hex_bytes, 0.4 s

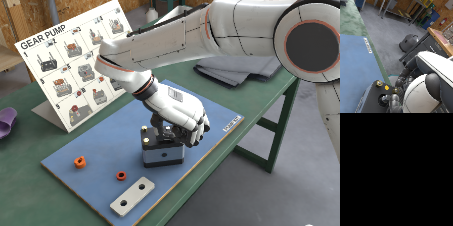R 24 611 612, 0 100 0, 100 0 -1, 9, tips 25 44 155, 25 89 157, 9 61 104, -14 59 91, -30 55 83. Base. Camera 708, 0 64 77, 100 0 0

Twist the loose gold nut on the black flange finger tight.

8028047F07F9811593EF08008008008008008008008008008017ED81D7F6807812800800800
